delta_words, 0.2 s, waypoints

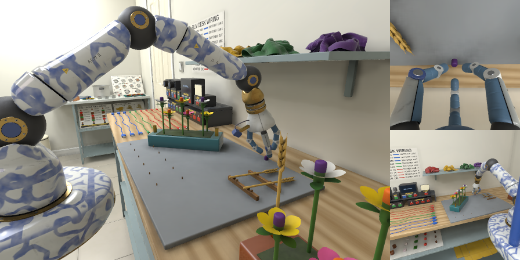R 234 276 702, 32 94 14, 7 -17 98, 32, tips 0 -24 147, 21 12 146, -21 12 146. Base. Camera 323, -1 28 96, 100 3 0

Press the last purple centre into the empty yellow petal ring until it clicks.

R right 3 down 12 away 1 tipnear 1 tipleft 3 open 1i500500500m500500500 B500500500
